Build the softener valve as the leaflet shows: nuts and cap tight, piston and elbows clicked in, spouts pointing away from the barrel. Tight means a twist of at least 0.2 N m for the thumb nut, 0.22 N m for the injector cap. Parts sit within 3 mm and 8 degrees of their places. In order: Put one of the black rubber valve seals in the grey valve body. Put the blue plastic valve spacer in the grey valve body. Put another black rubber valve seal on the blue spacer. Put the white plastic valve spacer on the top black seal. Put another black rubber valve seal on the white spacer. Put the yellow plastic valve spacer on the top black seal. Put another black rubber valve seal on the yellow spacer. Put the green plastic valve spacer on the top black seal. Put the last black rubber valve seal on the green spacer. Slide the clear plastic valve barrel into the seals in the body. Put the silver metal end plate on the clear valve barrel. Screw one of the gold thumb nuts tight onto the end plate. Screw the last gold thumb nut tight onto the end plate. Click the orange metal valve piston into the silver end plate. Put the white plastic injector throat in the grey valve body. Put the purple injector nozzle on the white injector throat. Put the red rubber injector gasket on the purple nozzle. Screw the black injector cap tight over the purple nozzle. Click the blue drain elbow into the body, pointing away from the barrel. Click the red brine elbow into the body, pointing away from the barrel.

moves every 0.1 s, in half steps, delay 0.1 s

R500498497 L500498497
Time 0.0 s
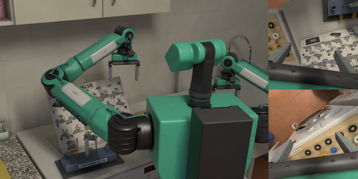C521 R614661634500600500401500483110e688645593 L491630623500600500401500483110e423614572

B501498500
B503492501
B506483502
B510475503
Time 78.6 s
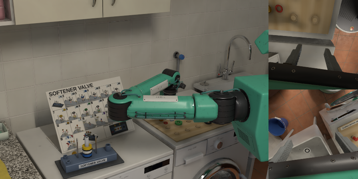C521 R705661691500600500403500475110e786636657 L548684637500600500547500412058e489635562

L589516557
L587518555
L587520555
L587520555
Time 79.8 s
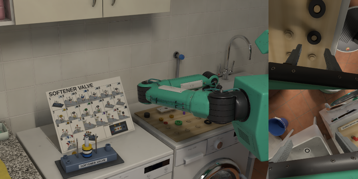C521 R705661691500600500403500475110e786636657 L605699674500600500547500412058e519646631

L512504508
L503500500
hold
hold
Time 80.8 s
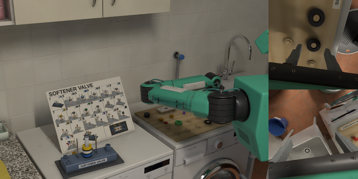C521 R705661691500600500403500475110e786636657 L607701675500600500547500412058e523648634

hold
hold
L500508497
L498518496
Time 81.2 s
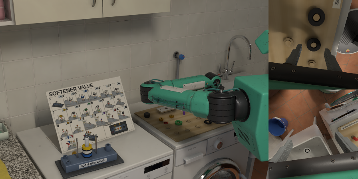C521 R705661691500600500403500475110e786636657 L607701675500600500547500412058e523648634

L498526496
L500532497
L500526497
L499516499
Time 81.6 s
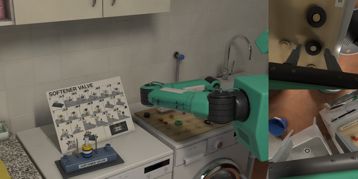C521 R705661691500600500403500475110e786636657 L607707675500600500547500412058e523651633

L499506499
hold
L500498497500500500471
hold
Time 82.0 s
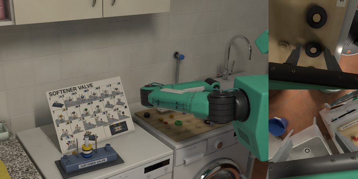C521 R705661691500600500403500475110e786636657 L607708675500600500547500412058e523652633

hold
hold
L497496497
L497484497
L494468495
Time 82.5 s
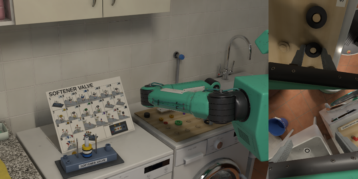C521 R705661691500600500403500475110e786636657 L607708675500600500547500412041e523652633

L476446481
L456430468
L437428456
L425436448
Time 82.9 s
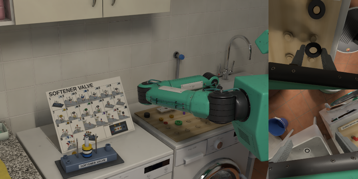C521 R706661691500600500403500475110e786636657 L602698672500600500547500412041e518646629

L420446446
L415452444
L412456442
L414460440e447474403
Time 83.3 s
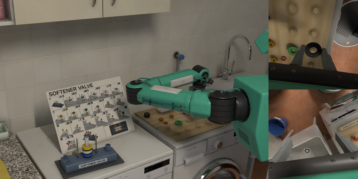C521 R705661691500600500403500475110e786636657 L585685661501600501547500412041e504640613

L412464439e453476397
L411468440e458480391
L411470440e465486384
L411470440
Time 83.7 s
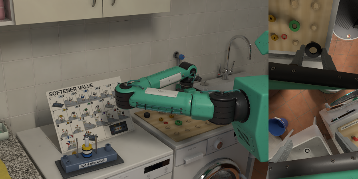C521 R705661691500600500403500475110e786637657 L566678648500600500547500412041e493635590

L411476438
L412478439
L411476440
L411478440
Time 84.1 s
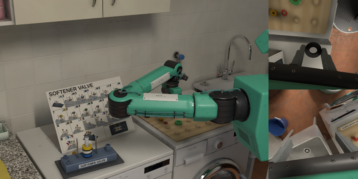C521 R705661691500600500403500475110e786636657 L546672635501600500547500412041e489633562

L411480440
L411482440
L411484440
L409484439e524502411
